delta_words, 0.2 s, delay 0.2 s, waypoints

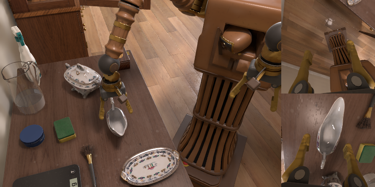R -98 689 602, 5 99 -16, -96 0 -27, 97. L 332 506 491, 0 100 0, -88 0 48, 100. Camera 1542, 0 70 72, 100 0 0

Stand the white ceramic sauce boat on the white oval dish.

R right 1 down 40 near 8 ccw 1 L right 0
